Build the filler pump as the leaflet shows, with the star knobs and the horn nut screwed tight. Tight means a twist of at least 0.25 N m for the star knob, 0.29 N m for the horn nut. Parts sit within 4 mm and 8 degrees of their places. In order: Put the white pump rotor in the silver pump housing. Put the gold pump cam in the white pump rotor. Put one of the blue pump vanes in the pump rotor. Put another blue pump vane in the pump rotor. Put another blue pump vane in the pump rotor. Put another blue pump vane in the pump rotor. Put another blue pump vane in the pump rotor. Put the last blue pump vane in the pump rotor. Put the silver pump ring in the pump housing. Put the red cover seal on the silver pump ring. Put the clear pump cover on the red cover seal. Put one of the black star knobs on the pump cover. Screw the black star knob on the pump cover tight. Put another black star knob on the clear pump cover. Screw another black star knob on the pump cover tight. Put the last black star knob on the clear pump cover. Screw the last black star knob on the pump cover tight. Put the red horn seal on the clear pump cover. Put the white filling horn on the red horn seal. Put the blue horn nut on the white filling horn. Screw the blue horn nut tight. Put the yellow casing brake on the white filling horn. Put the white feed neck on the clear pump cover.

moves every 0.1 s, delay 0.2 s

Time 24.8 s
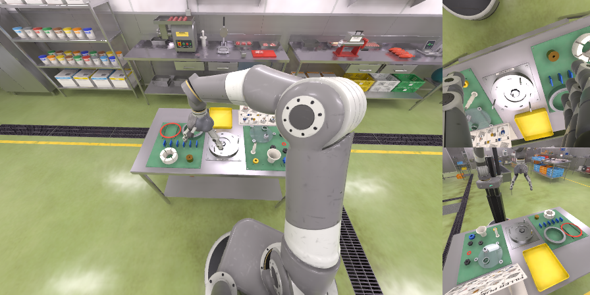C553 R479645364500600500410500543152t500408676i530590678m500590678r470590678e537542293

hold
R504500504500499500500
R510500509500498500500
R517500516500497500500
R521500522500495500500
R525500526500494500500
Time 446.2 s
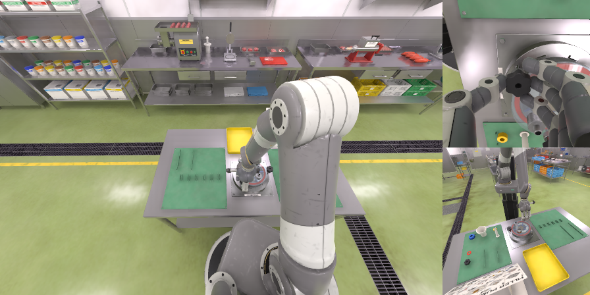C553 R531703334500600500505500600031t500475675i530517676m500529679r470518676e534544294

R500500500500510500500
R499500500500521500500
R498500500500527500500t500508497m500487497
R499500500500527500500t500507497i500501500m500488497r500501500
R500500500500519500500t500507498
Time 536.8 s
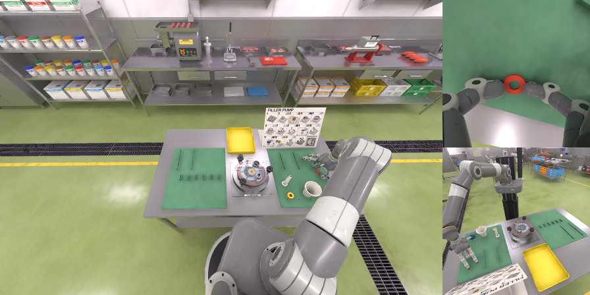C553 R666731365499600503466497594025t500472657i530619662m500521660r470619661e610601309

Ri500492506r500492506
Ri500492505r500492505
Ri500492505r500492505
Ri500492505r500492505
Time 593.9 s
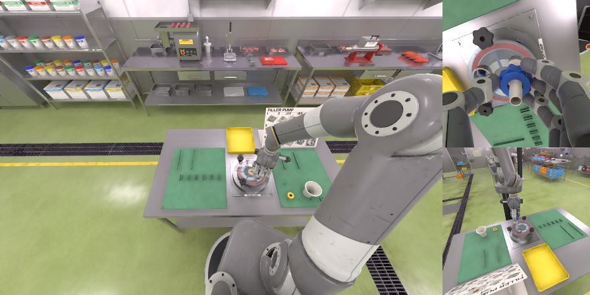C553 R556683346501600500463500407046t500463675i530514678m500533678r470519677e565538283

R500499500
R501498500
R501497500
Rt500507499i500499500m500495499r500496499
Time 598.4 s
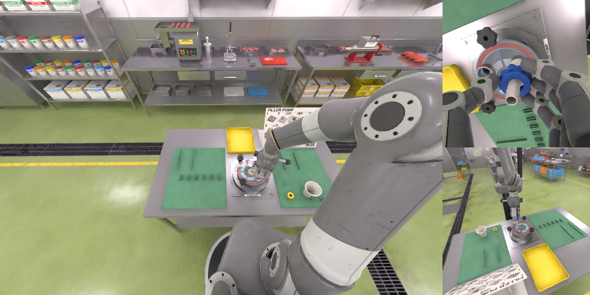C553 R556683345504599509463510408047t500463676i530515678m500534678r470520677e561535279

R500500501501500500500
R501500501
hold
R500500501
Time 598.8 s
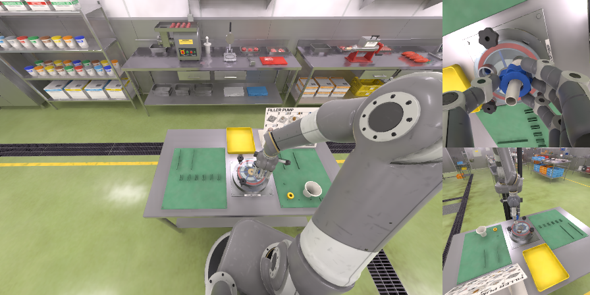C553 R556683346504599511463512408047t500463676i530515678m500534678r470520677e560535279

R501500502
hold
hold
R500500500
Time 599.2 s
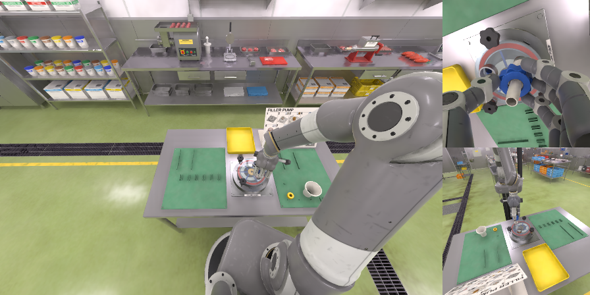C553 R556683346504599511463512408047t500463676i530515678m500534678r470520677e561535280

hold
hold
R500501500
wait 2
R500501500
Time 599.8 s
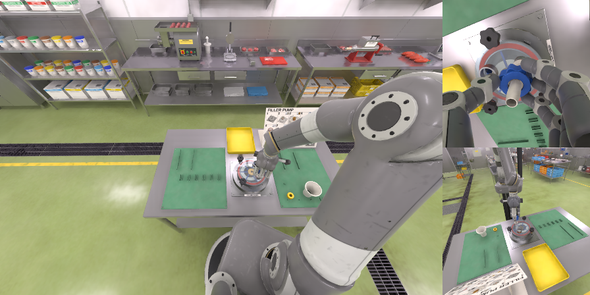C553 R556684346504599511463511408047t500463676i530515678m500534678r470520677e561536280

R500502500499500501500
R500502501498500501500
R500501501497500501500
R499502500496500501500
R500502500496500501500i500496498
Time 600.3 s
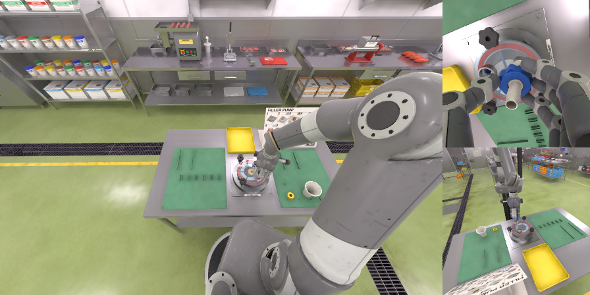C553 R556685347504600509463510408047t500463676i530515678m500534678r470520677e562536281

R500502499497500501500
R500501499498500501500
R500500500498500501500
R500500500
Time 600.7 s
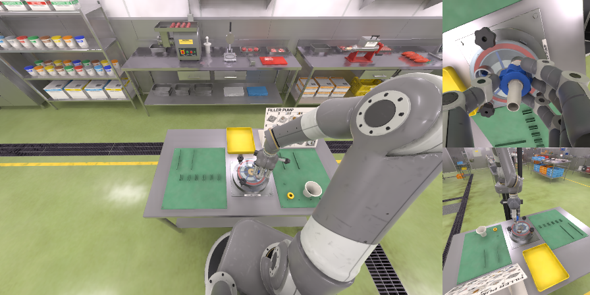C553 R556685346502600503463504407047t500463676i530515678m500534678r470520677e564538283

hold
hold
hold
R501501500
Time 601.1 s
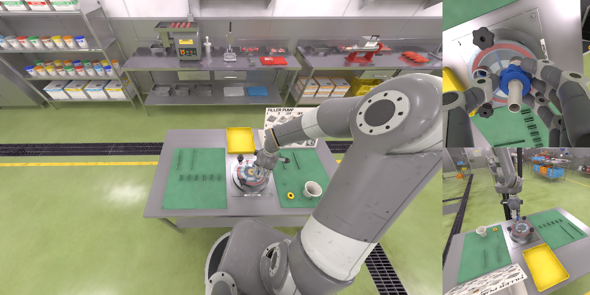C553 R556686346501600502463502407047t500463676i530515678m500534678r470520677e564538284

R501503500501500501500
R501504499502500501500
R500505499502501501500
R500506500
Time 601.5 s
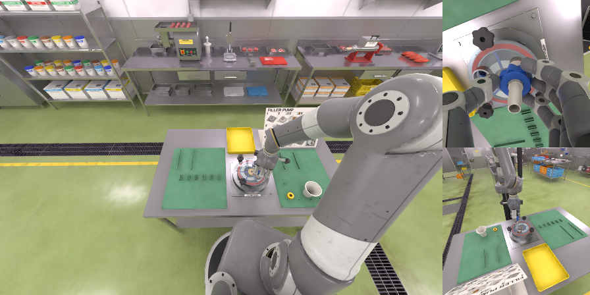C553 R556687346500600503463503407047t500463676i530515678m500534678r470520677e565539284

R501507500501500501500
R500507500
R500507499501500501500
R499507499
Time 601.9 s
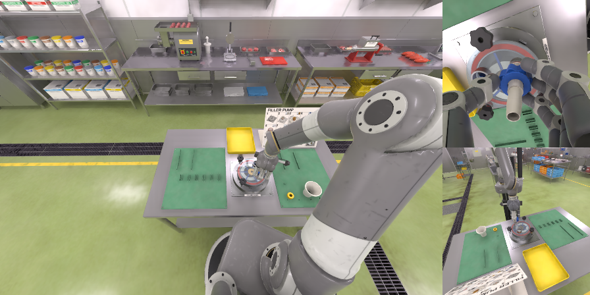C553 R556689346499600505462504407047t500463676i530515678m500534678r470520677e566540286

R500506499
R500505500
R500504500
hold
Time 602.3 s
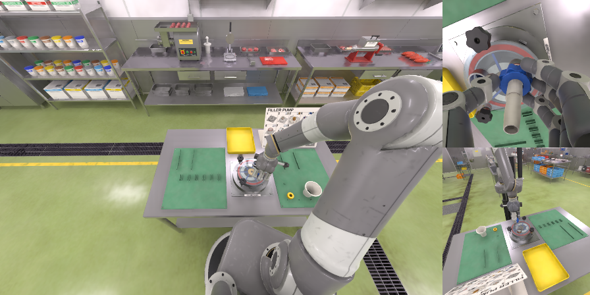C553 R556692346498600505462504407047t500463676i530515678m500534678r470520677e567541287

hold
hold
hold
R501501499
R500502499
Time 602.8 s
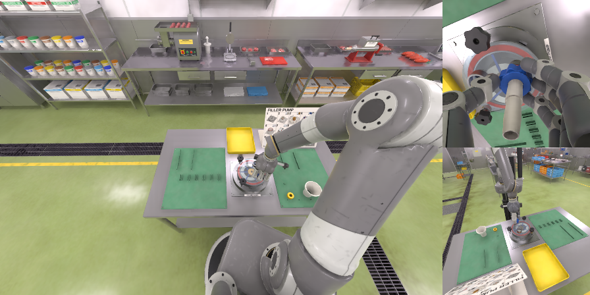C553 R556693346498600506462505407047t500463676i530515678m500534678r470520677e567541288

R500502500
R500502500
R500503500
R499504500
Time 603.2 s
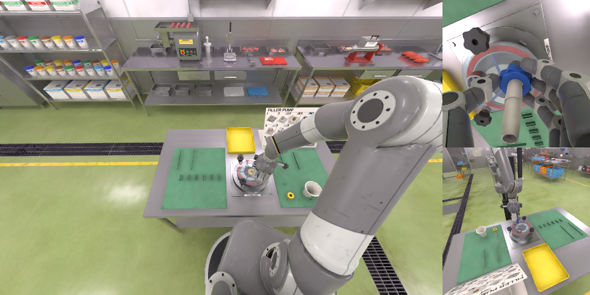C553 R556694346498600506462505407047t500463676i530515678m500534678r470520677e567542289

R499504501
R499503501
R500503500
hold
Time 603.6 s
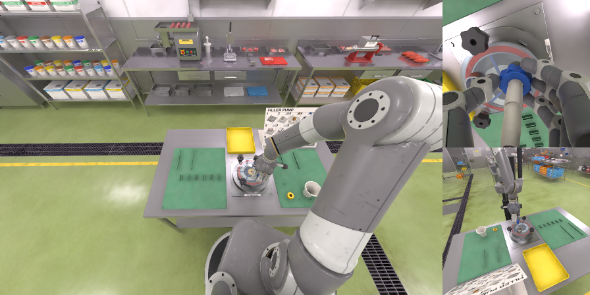C553 R556696346498600506463505407047t500463676i530515678m500534678r470520677e567543290

R500502500
hold
R500501500
hold
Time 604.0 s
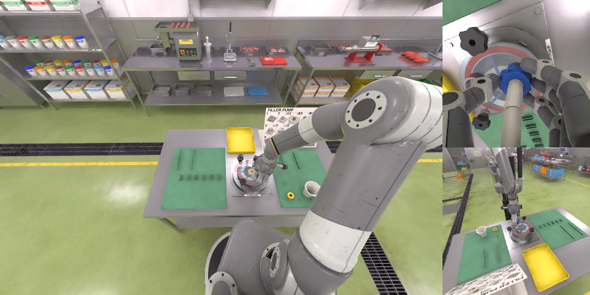C553 R556697346498600506462505407047t500463676i530515678m500534678r470520677e567543291

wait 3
R500501500
R500502500
R500502500
R499502500
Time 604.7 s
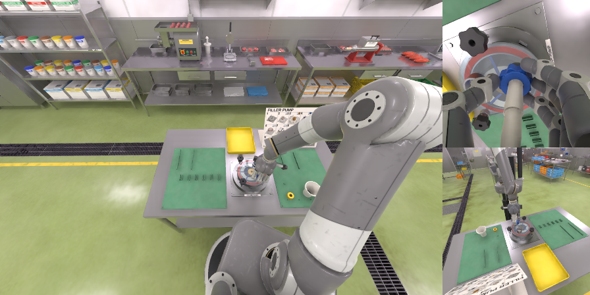C553 R556697346499600505462504407047t500463676i530515678m500534678r470519677e567543292

R499502501
hold
R499503501
hold
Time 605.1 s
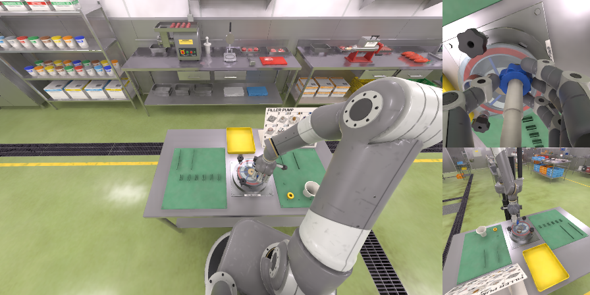C553 R556698346499600505462504407047t500463676i530515677m500534678r470519677e567544292

hold
R499502501t500511497i500495499m500494499r500496499
hold
R498501501
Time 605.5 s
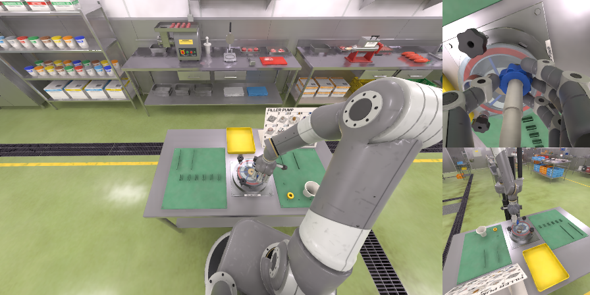C553 R556698346499600505462504407047t500463676i530515677m500533678r470519677e567544292

hold
hold
hold
R498502502
R497502502
hold
R497503501
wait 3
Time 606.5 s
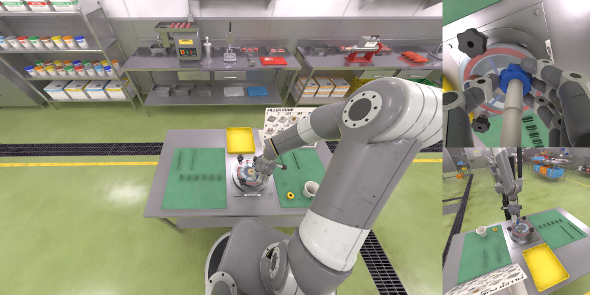C553 R556698346499600505462504408047t500463675i530515678m500534678r470519677e566544292

R498503501501507500500
R498503501501515500500
R499503500500524500500
R499503500500531500500
R499503500501534500500
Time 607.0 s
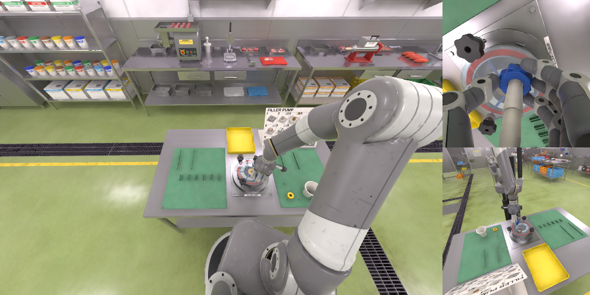C553 R556698346500600506443505418047t500463675i530515677m500533678r470519677e563543293

R499503500501534500500
R500503500500535500500
R500503500500535500500
R500503500500534500500e479501504
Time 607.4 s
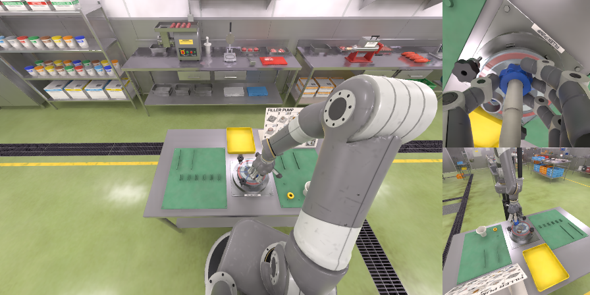C553 R556698345503600505410505457047t500463675i530514677m500533678r470519677e556542293

R500503500500535500500
R500503500500535499500
R500502500500535499500
R500502500500534499500
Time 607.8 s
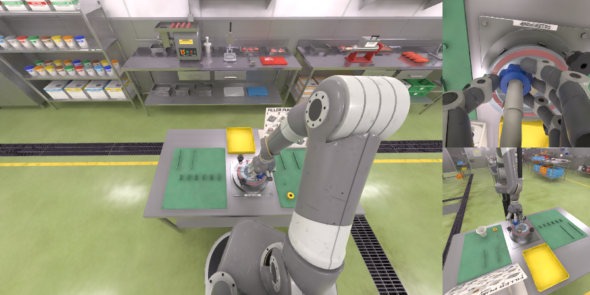C553 R556698345505600503400505507047t500463675i530514677m500534678r470519677e548543294

R500502500500534500500
R500502500500535500500
R501502500500535499500
R501502501500535499500
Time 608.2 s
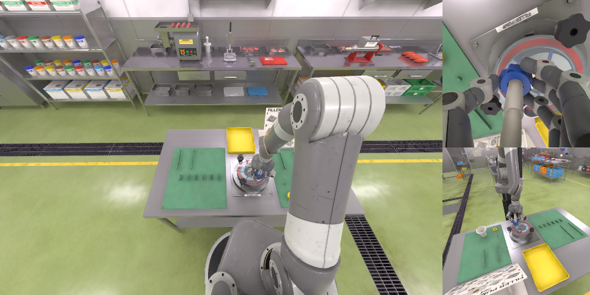C553 R555698345505600500417504556047t500463675i530515678m500534678r470519677e543544295

R501503501500534500500
R501503500500534500500
R501502500500535499500
R501503500499535499500e484506505
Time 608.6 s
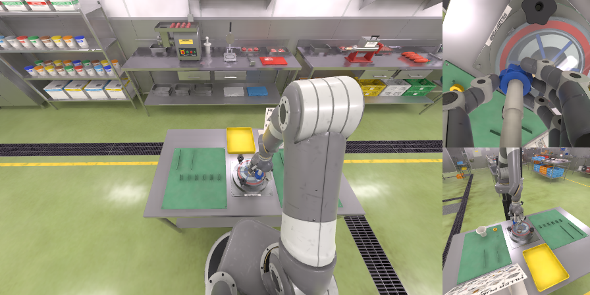C553 R555698345505600498456504590047t500463675i530515678m500534678r470519677e538545297

R501503500499535500500
R501503500500534500500
R501503500500533500500
R501503500499528500500
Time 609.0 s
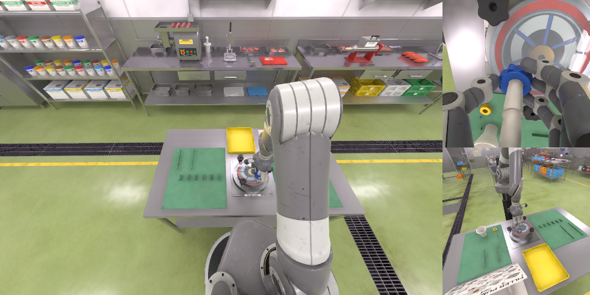C553 R555698345503600495507505600047t500463675i530514678m500534678r470519677e532547298

R500503500499520500500
R500503499500511499500
R500503499
hold
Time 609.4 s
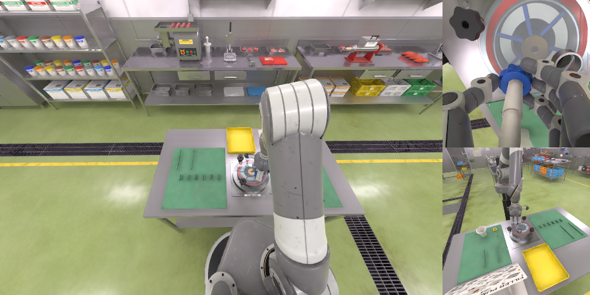C553 R554698345501600495537504593047t500463675i530514678m500534678r470519677e530548299

Rr500494499
R500503499499501500500
R500503499499507500500
R501503499499515500500
R501503499500524500500e490505504
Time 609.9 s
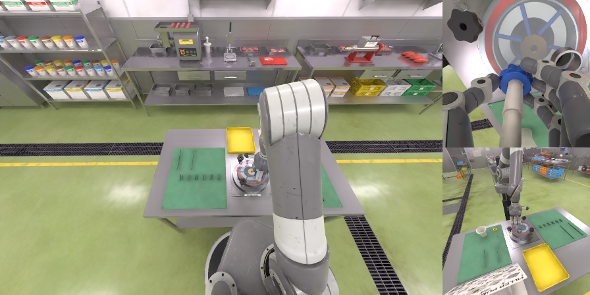C553 R555698345501600494539505592047t500463675i530514678m500534678r470519678e529548299

R501503499500531500500
R501503499499534500500
R501503499499535500500
R501503499500535500500
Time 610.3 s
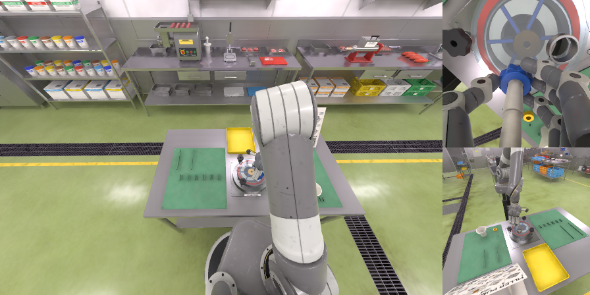C553 R555698346499600494571504570047t500463675i530514678m500534678r470519678e525550300

R501503499500535500500
R501503499500534500500
R501503499500534500500
R501503499500535501500e487508502
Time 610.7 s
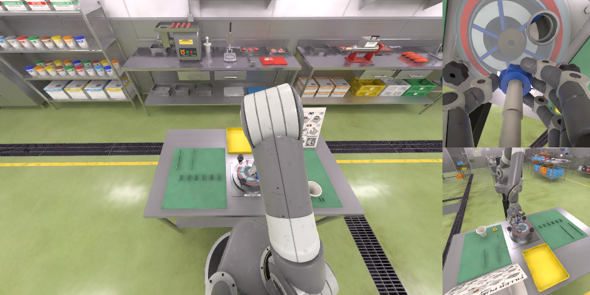C553 R555698346497600496597504525047t500463675i530514678m500534678r470519678e521552300

R501502498500535501500
R501502498499535500500
R501503498499534500500
R500503498500534500500
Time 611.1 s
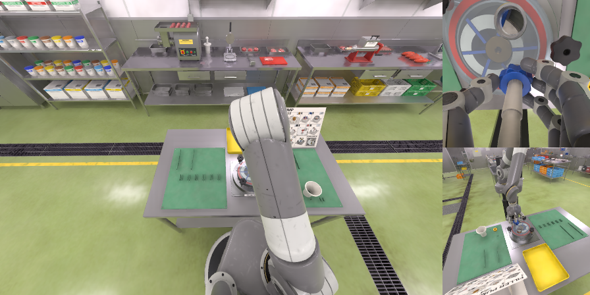C553 R555698346494600498596505473047t500463675i530514678m500534678r470519678e515554300

R500503498500535500500
R500503499500535500500
R500503499500534500500
R500503499500534500500
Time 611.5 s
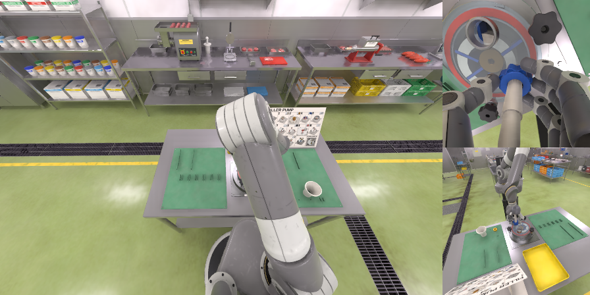C553 R555698346494600501570505429047t500463675i530514678m500533678r470519678e509557300

R500503499500535500500
R500503499500535500500
R500503499500535500500e479515500
R500503499500534500500
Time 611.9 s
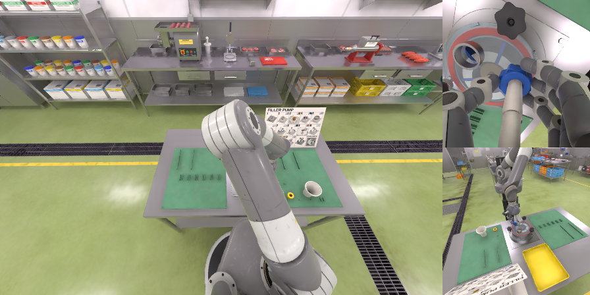C553 R556698346496600504525505403047t500463675i530514678m500533678r470519678e502561300

R500503499500533500500
R500502499500528500500
R500502499500520500500t500511498i500497499r500494497
R500502500500510500500
